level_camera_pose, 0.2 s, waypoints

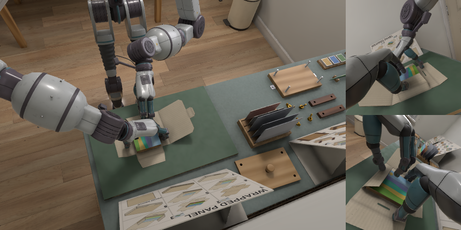R -35 909 410, 3 100 0, 93 -3 36, 119, tips 22 -13 151, 30 130 153, 6 130 154. L -47 866 496, 1 89 -46, -31 44 84, 31, tips 21 -32 153, 29 -84 155, 6 -84 155. Base. Camera 940, 7 86 50, 100 -8 0
R491727352503600500593497536119t500500500i500500500m500500500 L488716374501589454469544584031t500500500i500500500m500500500 B500500500

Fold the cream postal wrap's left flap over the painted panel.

R491731353500600500593500536108t502504500i500499500m500494502 L488717373500589454469544584032t500501501i500501500
